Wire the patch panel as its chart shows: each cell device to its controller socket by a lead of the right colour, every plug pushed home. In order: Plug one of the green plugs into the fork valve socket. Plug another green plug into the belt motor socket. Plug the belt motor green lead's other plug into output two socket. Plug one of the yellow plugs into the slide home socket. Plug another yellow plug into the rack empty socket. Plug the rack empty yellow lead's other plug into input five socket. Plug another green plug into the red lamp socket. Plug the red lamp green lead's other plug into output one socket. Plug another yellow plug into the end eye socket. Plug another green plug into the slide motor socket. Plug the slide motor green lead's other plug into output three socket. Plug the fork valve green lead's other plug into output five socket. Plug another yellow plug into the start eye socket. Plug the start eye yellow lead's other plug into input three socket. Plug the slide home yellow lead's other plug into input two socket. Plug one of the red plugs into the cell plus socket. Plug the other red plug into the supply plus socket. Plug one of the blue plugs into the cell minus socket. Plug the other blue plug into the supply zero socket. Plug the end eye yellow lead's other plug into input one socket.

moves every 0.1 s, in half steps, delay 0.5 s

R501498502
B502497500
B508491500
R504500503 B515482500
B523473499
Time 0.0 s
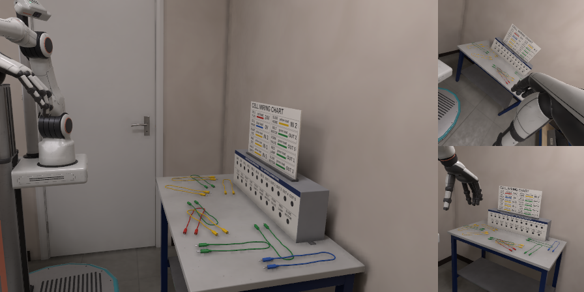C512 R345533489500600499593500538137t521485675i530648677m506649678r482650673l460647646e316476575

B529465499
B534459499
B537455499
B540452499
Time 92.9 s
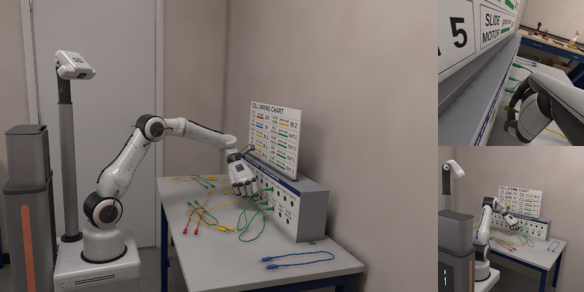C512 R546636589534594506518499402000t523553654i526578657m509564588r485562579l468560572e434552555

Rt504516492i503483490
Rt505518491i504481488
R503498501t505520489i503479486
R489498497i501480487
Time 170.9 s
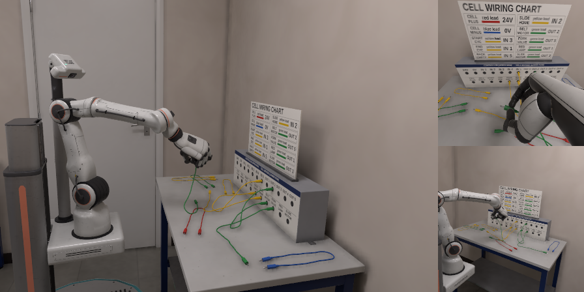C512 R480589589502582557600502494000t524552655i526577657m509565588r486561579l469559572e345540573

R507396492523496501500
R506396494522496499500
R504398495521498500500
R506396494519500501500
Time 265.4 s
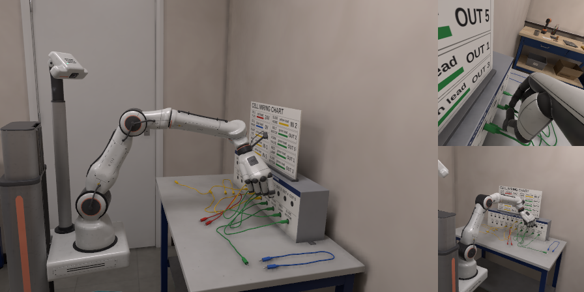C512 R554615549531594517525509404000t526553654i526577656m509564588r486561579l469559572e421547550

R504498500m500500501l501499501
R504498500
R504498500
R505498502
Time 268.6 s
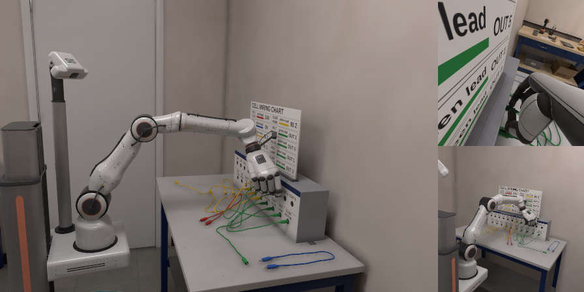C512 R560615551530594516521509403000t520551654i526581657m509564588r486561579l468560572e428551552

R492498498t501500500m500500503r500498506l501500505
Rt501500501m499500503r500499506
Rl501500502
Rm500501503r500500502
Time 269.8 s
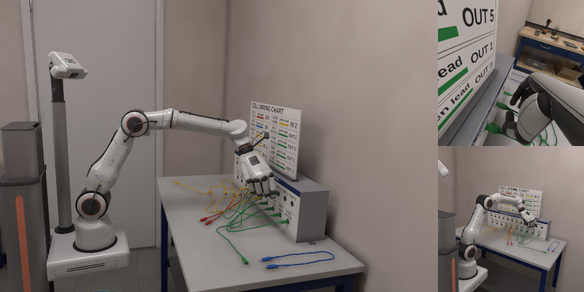C512 R555615550531593518526510404006t524547655i525586656m509562605r486557594l470556585e420547550

Rt500503500i501495500
Rt500503500i501495500
Rt500503500i500495500
Rt500504500i500495500
Rt500504500
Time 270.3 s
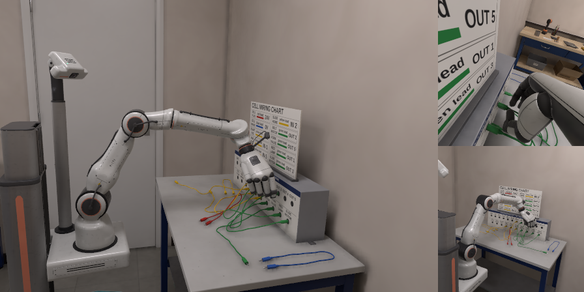C512 R556615550531593517526509404000t524552655i526582657m509562605r486557594l470556585e421547550

R501498502t501503498i501496498
R504498503i501496497m500500498r500500498l501500498
R505498502t501505497i501494497m500500497r500500497l501500497
R505498502m500500496r500500497
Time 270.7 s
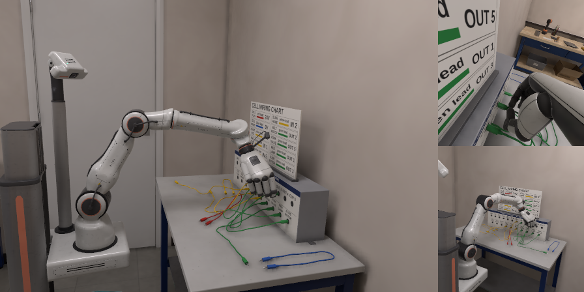C512 R555615550531593518526510404000t524555655i526576657m509562605r486557594l470556585e421547550

R506498503t501507497i501493497r500501497l500501498
R509498504t502507497m500500497l500501498
R509498504t502508497i502492496r499501498
R509498504
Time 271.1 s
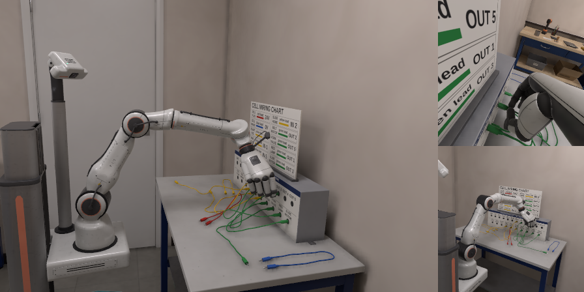C512 R556615550531593517525510404000t524555655i526576657m509562603r486557592l470556583e421547550

R510498506t502509496i502491495m500500498r500500498l500500498
R508498507
Rt502510495i502489494
hold
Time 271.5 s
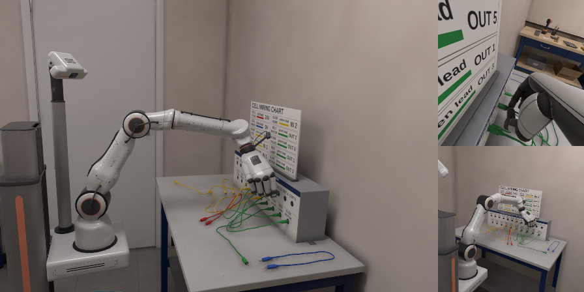C512 R556615550531593517525510404000t523556655i526576658m509562600r486558589l470557580e422548551

Rt502511494i502488493m500500499r499501499l501500499
hold
Rt502509496i502490495
R506498503t501503499i501497499r501500500l500500501
R504498503t500499500i500501500m500500501r501499501
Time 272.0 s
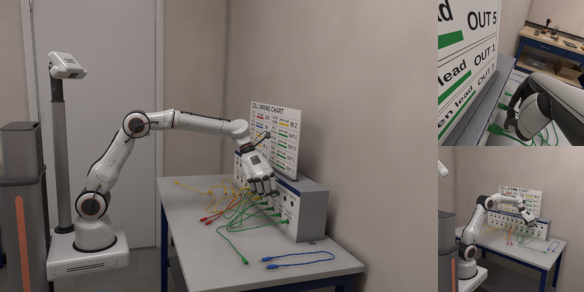C512 R556615550531593517525510404000t523556655i526576658m510562597r486559586l470557578e422548551

R501498502t500498500
R500498500t500497500i500502500
R497500499t500497500i500503500
R495500498t500495500i499507500m500500501r500500501l500500501
R492500498t501493499i499510499m499500503r499500503l500500502
R492500498t501495499i499506499m499499505l500500502
R494498497m500499505r500500503l501500502
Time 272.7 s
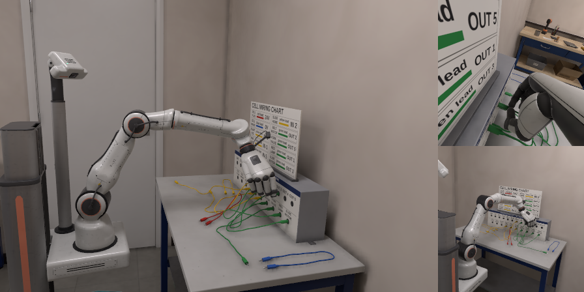C512 R556615550531593518525510404000t523555655i526577658m510562598r487558587l469557579e422547551

Ri500499500m500500503r500500503l501500502
Rm500500503r500500503l501500502
Rl500499502
Rt500498501i499502500r500500502
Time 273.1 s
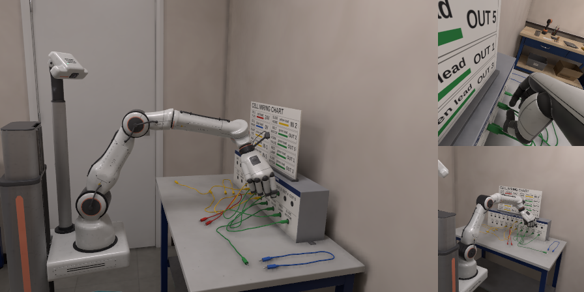C512 R556615550531593518526509404003t524549655i526584657m509562599r486558588l469557580e421547550

R495486498l501499501
R487472493500502500500t500498500i500502500m500501500l501500501
R475454479500506500500
R466446466499510498500
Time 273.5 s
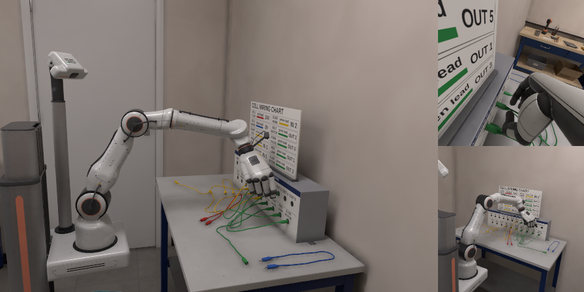C512 R555615550531593518526510404006t524547654i525586657m509561605r486558593l470556583e420547550

R457450446499522498500
R452464428499532498500
R454480423497536499500
R457488428497538499500
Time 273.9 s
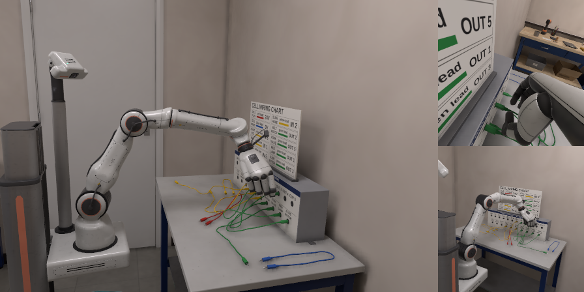C512 R554612549531593517525509404009t524545655i525588657m509562606r486557594l470555584e419546550

R461494432496538500500
R462498434496540500500
R466504437496540500500
R467508438496538500500
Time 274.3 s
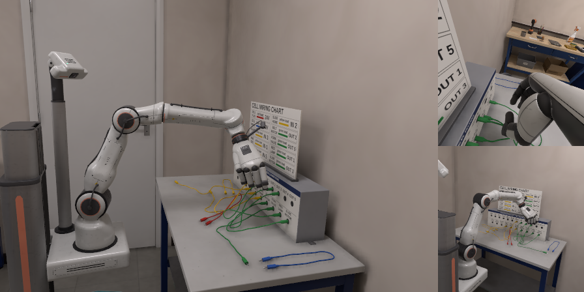C512 R544602535536593511507509401010t524545655i525589657m509562605r486558594l470556585e411542547

R466514441496538500500
R467522443494538501500
R472536447494538501500
R475546452496538502500
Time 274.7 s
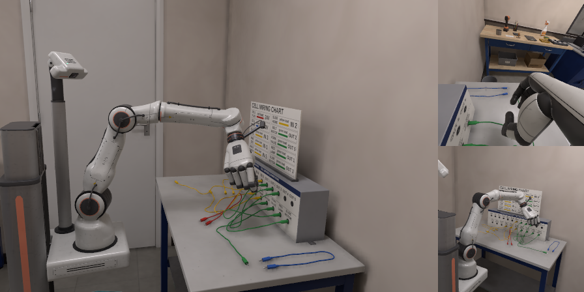C512 R536601520539592498478507403010t524545655i525589657m509562605r486558594l470556585e411542545

R476556456496538502500
R478564459495538503500
R481570465495538503500
R484576466496538502500
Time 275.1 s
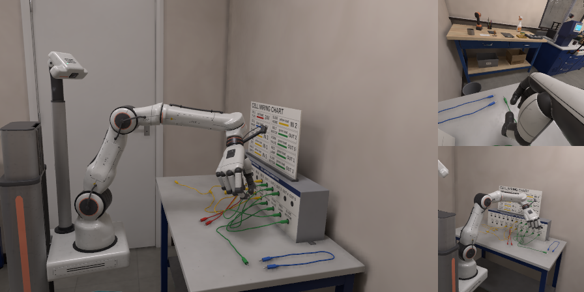C512 R529605507537592485451505413010t524545655i525589657m509562605r486558594l470556585e415544544

R488576465496534500500
R489568467496526502500
R494548476498516501500
R499526485
